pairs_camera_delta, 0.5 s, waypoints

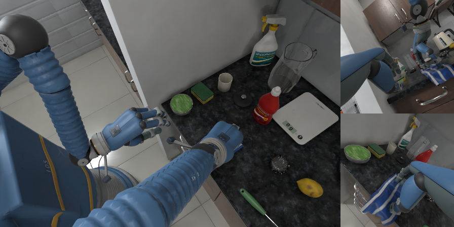R 188 139 863, 10 48 87, 65 -70 30, 100, tips 26 12 198, 42 138 200, 11 138 199, -18 65 107. L -41 51 868, 72 -8 69, -47 68 56, 34, tips 26 -45 198, 42 -105 200, 11 -104 199, -19 -64 106. Camera 865, -10 -48 -87

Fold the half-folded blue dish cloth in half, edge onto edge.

R: position x=+5 y=+0 z=+3 rotation rx=+0.1 ry=-0.1 rz=+0.1 grip=+1 thumb thumb_x=+2 thumb_y=-1 thumb_z=-1 index index_x=+0 index_y=+0 index_z=+0 middle middle_x=+0 middle_y=+0 middle_z=+1 ring ring_x=+0 ring_y=+0 ring_z=+1 | L: position x=+0 y=+0 z=+0 thumb thumb_x=+0 thumb_y=+1 thumb_z=+0 ring ring_x=+0 ring_y=-1 ring_z=+0
